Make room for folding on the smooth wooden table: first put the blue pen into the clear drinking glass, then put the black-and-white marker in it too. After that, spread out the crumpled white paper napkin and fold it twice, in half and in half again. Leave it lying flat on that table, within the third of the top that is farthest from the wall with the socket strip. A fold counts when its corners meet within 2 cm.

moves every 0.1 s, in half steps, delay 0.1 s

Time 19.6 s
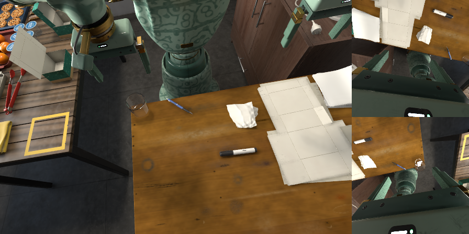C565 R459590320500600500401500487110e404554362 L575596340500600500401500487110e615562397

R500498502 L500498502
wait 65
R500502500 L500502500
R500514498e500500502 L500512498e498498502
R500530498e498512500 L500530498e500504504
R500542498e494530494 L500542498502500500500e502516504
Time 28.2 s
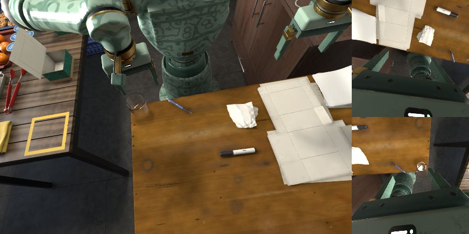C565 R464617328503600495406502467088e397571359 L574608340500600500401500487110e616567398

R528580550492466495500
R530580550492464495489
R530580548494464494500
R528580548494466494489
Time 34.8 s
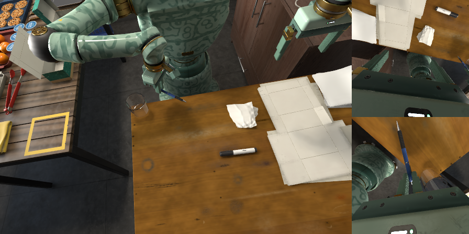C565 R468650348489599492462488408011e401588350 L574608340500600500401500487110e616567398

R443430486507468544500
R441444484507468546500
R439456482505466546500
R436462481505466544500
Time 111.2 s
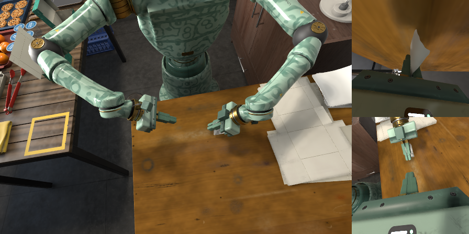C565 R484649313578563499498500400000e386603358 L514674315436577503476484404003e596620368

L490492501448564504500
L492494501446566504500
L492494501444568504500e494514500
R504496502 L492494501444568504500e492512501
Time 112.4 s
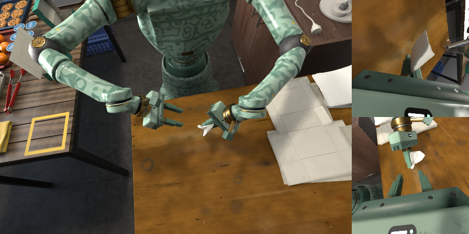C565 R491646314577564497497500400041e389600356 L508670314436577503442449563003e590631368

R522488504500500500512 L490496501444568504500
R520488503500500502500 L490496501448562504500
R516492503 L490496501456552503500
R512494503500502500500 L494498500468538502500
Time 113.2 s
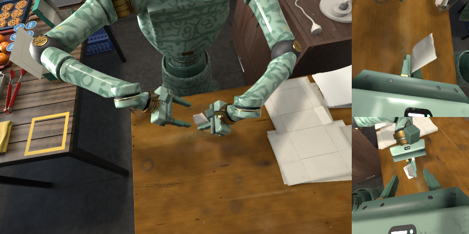C565 R497643315577564497495500400066e394597353 L505669314436577503504500600003e585636368

hold
hold
R512508503
R525518506e517498489
R535526507e525500484
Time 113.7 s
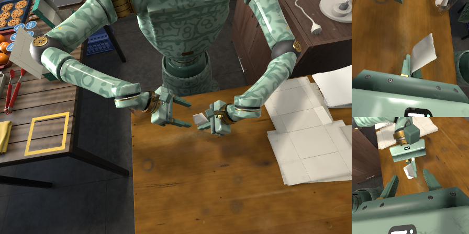C565 R499644315577564497496500400066e396597352 L505669314436577503504500600003e585636368

R541532507e535504479
R540534505
R538528501
R528522500
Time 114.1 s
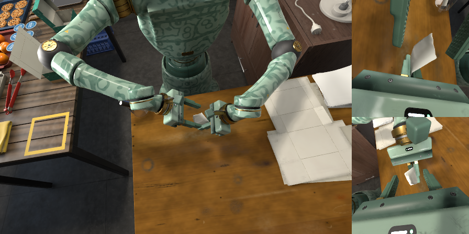C565 R508651316577564497496500400066e403599347 L505669314436577503504500600003e585636368

R520516501500500500484
R510508499
R502502498500500500471
R500498496
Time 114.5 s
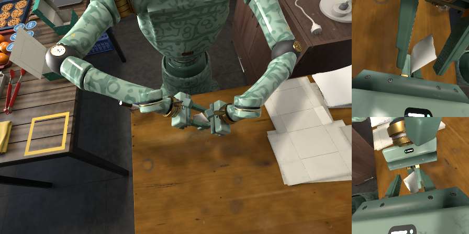C565 R512655316577564497496500400050e406600346 L505669314436577503504500600003e585636368

R500498496500500500483
R500498496
R500498496498500500492
R500498496498500500492
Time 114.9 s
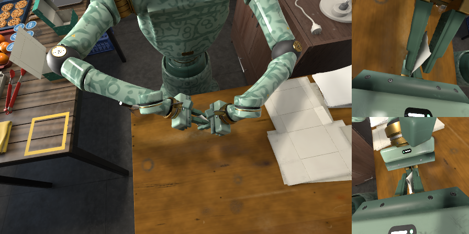C565 R511655314577564497496500400006e406601346 L505669314436577503504500600003e585637368

R500500498500500500495 L500498500500502500500
R500498500
hold
R500498502 L500498502
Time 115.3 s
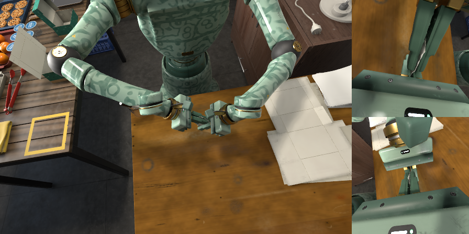C565 R511655314576564497496500400003e406601346 L505669314436577503505500600003e585636368

hold
hold
L500498500500500500517
R500500502 L502494502
L510484501
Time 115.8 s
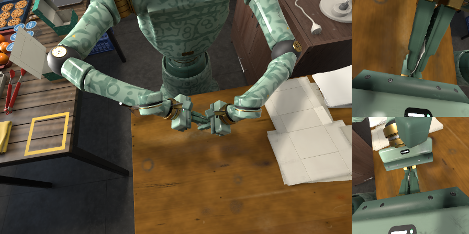C565 R511654314576564497496500400003e406601346 L505669314436577503505500600014e585636368

L520474501
R500498500 L526468500
L528466500
L524472498
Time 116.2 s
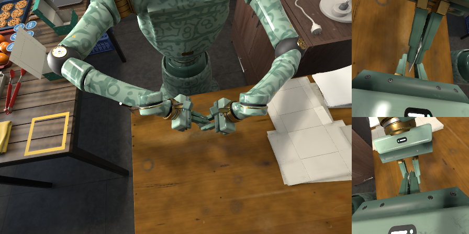C565 R511655314576564497496500400003e406601346 L509664314436577503504500600020e588634368

L516478499500500500480
L508488501
L504494502
L504496500
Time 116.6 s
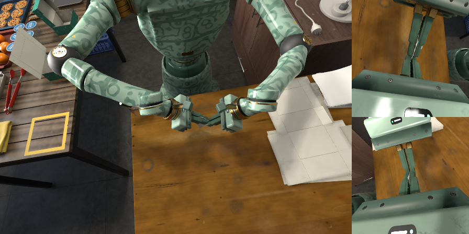C565 R511655314577564497496500400003e406601346 L512660314436577503505500600003e591631369

hold
hold
R498500502500500500539 L500498500
R496498502
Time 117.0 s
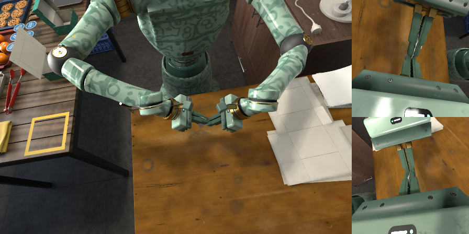C565 R512654313577564497496500400003e407601346 L513659314436577503505500600003e591631369

R494496502
R488488503
R476480502500500500506 L500500502
R460464503
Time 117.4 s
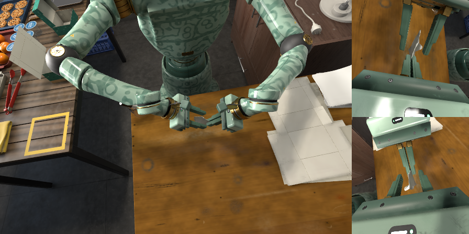C565 R509652314577564497496500400048e403600347 L513659313436577503505500600003e591631369

R444454504 L500500502500498500500
R432452505e444480534 L498500504506492500500
R424456504e445482538 L496500506514484499500
R418464504 L492502507524472498500
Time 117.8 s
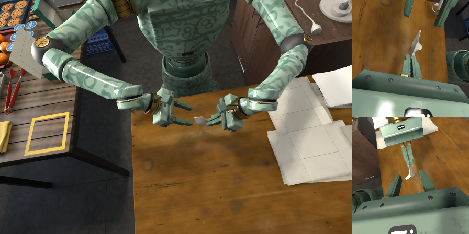C565 R494642314577564496495500400048e391597354 L512660314436577503498495600003e592631369

R414472504 L489504511534458497500
R414476502 L487508513544448497500
R422480502 L487508515548442496500
R442484502 L485508515550438496500
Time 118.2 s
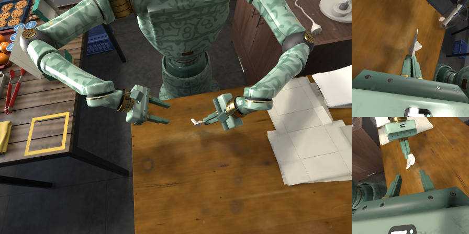C565 R478638314577564496495500400048e382597362 L510661316436577503467469589003e592630369

R462490503 L485508515550438496500
R482494501 L487510515552438498500
L487510515550438498500e508482497
L487508513546444497500
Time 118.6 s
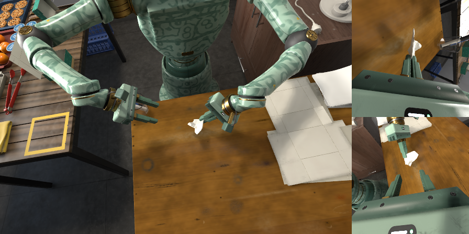C565 R471636315577564497496500400048e377598367 L507664319436577503433442547003e594627368

L489504513540452497500
L493502511528466498500
L496502506516480499500
L498500502508490499500
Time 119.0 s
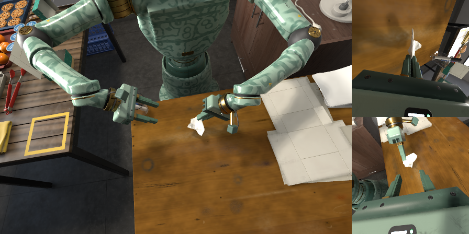C565 R471636315577564497496500400048e377598367 L505665321436577503423436508003e594624368

hold
hold
L500500502
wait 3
L506508502
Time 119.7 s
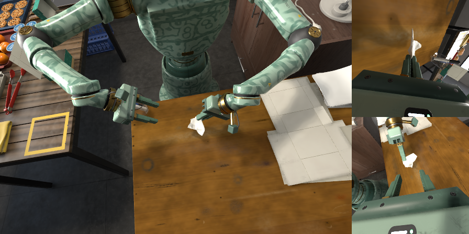C565 R471636315577564497496500400048e377598367 L504665321436577503423436504003e594624368

L512518501
L520526499
L526532498
L528530500
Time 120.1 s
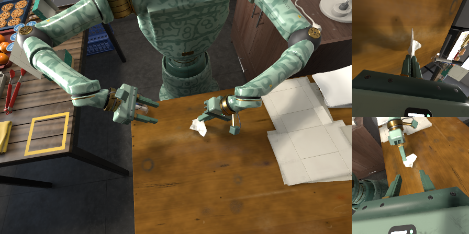C565 R471636315577564497496500400048e377598367 L507669321436577503423436504003e596626369

L528524500
L524516500502498500500
L518508501502500500515
L510502501500500500510
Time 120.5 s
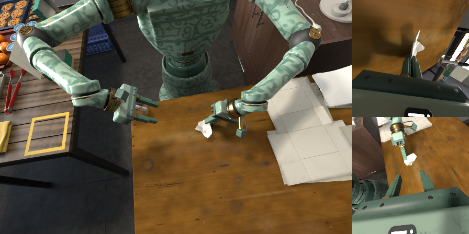C565 R471636315577564497496500400048e377598367 L513674321436577503423436503003e598629372

L506496502500500500513
L508492501
L512490499500500500505
L522490498
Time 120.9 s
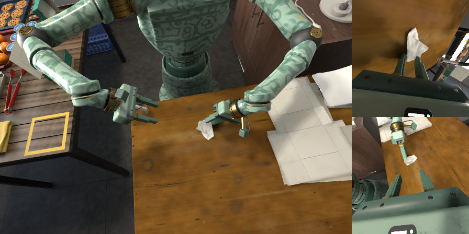C565 R471636315577564497496500400048e377598367 L515674321436577503423436503023e600628373

L530488500
L534484499499500492500
L532480500499500482504
L524474498498500468500
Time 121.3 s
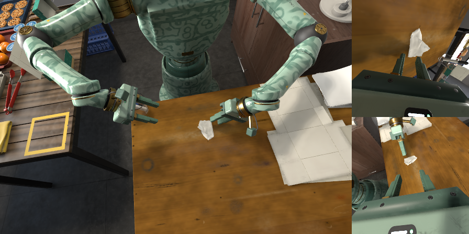C565 R471636315577564497496500400048e377598367 L522671321439579503421439504033e603624374

L512470497497500456506
L489474493498500450500
L469482488498500448507
L455488485496500450500
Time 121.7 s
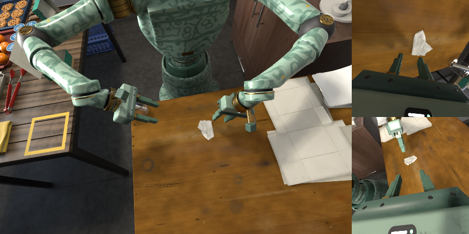C565 R471636315577564497496500400048e377598367 L523666320463593502407463504039e597614367

L447494486497500454500
R498498502 L455498493497500466500
L472500498496500478500
L488500501
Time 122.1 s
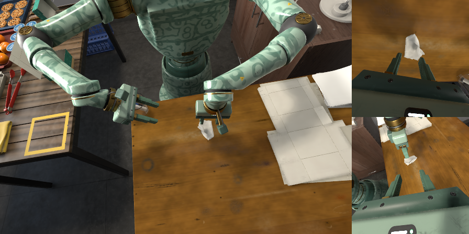C565 R470636314577564497496500400048e377598367 L513665317496600500400496504046e576603357

L494498502500502498500
hold
L500498502500500500500
L500500502500500500493
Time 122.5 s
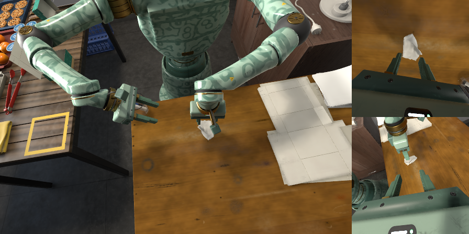C565 R471636315577564497496500400048e377598367 L511665317500600500400500505046e572602356

L498510504500500498500
L495518508500500496500
L493526511500500494500
L495530508500502496500
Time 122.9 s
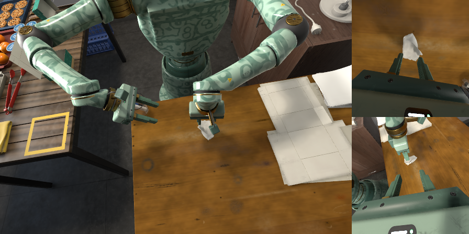C565 R471636315577564497496500400048e377598367 L511668318502600500400502505039e570604356

L498532506
L500530502
L500526502
L500520502
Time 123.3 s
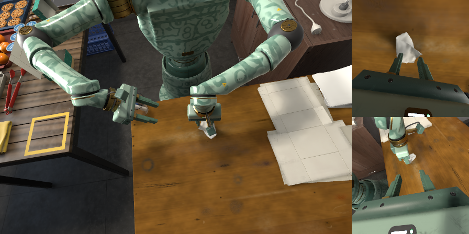C565 R471636315577564497496500400048e377598367 L510675319504600500400504505039e569608356

L500514502
L500508500
hold
hold
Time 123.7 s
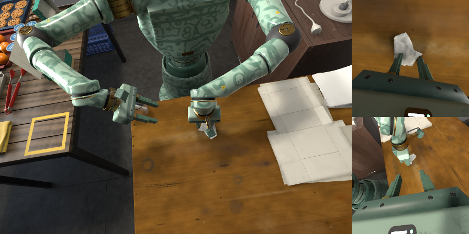C565 R471636315577564497496500400048e377598367 L510678319504600500400504505039e569610356

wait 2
L500504500
L500508500
L500510502500500498500
L502512502
hold
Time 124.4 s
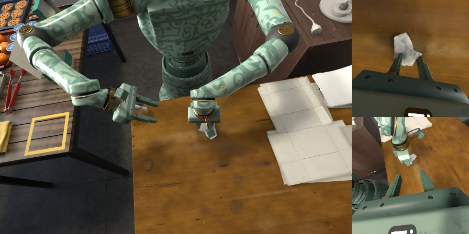C565 R471636315577564497496500400048e377598367 L510679319504600499400504505039e569610356

L502512502500500500492
L504512502
L508510501502500498492
L510510501
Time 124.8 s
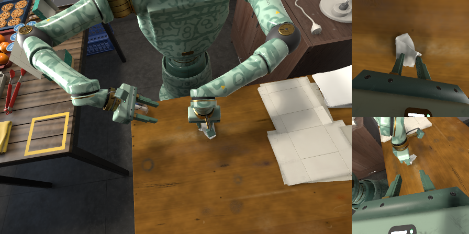C565 R470636315577564497496500400048e377598367 L510679319504600499400504506031e569610356

L510510501502500496491
L514510501
L512510501500500496500
L510510501
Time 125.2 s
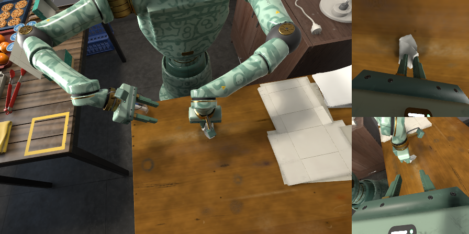C565 R470636315577564497496500400048e377598367 L512679319506600499400506506015e569609356

hold
L506510502502498498500
hold
hold
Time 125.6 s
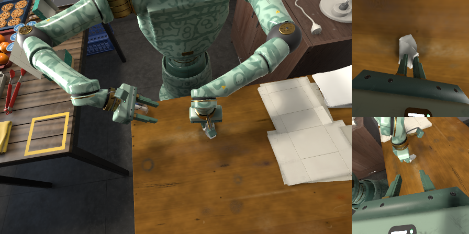C565 R470636315577564497496500400048e377598367 L513679319508600499400508505015e569609356

L504506500
L504502500500500500505
L504498502
L502492502500500500508
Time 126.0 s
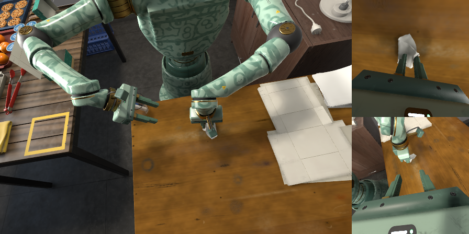C565 R471636315577564497496500400048e377598367 L513678319508600499400508505020e570609356

L500484502502500502500
L498478502502500506508
L498470500500500506500
L498464500500500506504
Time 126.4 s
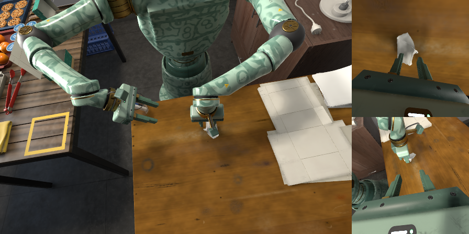C565 R470636315577564497496500400048e377598367 L513675319505600500400505505036e571607356

L498466502501500508500
L498472502500500506500
L500484500
L500494500502500502500
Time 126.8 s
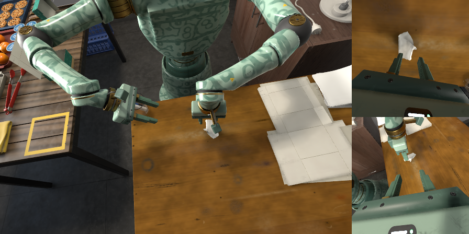C565 R471636315577564497496500400048e377598367 L513668319501600500400501505040e573604357

hold
L500500502500500500500
L500498502498500500506
L502488502
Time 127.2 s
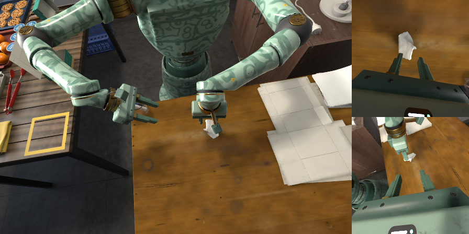C565 R471636315577564497496500400048e377598367 L513668319500600501400500505042e574604357

L508478503500500500513
L519462507
L529446512500500500515
L543438515
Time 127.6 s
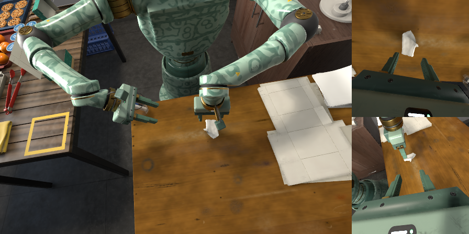C565 R471636315577564497496500400048e377598367 L516661320500600500400500505072e576600357

L555436518502500500511
L566438523
L570444525500500500510
L566452521
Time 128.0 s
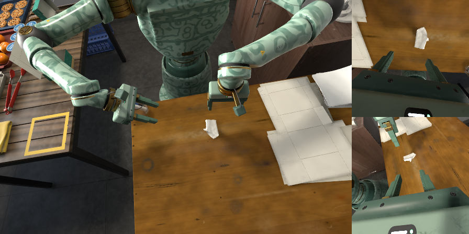C565 R471636315577564497496500400048e377598367 L528648324500600500400500505095e588592362

L557458518
L539470515
L523482510
L512492505
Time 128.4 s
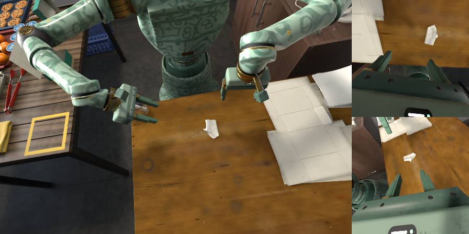C565 R471636315577564497496500400048e377598367 L539640328500600500400500505095e598586369

hold
hold
hold
hold
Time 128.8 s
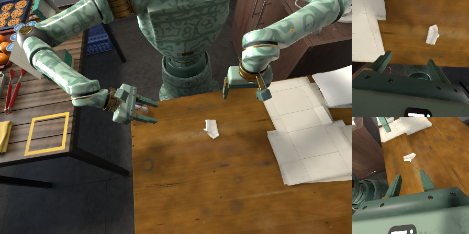C565 R471636315577564497496500400048e377598367 L540640328500600500400500505095e599586370

hold
hold
hold
hold
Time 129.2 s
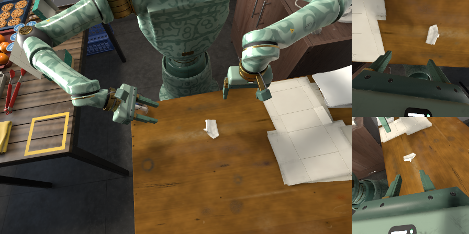C565 R471636315577564497496500400048e377598367 L540640328500600500400500505095e599586370

hold
hold
hold
hold
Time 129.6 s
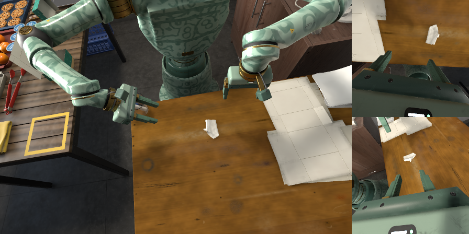C565 R471636315577564497496500400048e377598367 L540640328500600500400500505095e599586370

done
